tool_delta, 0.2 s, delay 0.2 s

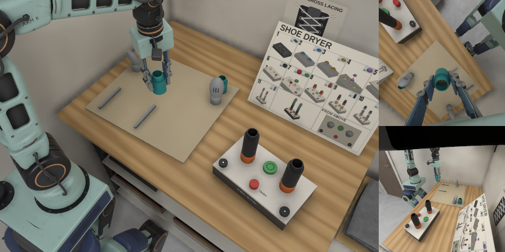R -115 685 672, -1 100 0, -88 -1 -47, 41. Base. Camera 1746, -3 81 59, 100 4 0

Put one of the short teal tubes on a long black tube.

R586443499501501514489 B500500500
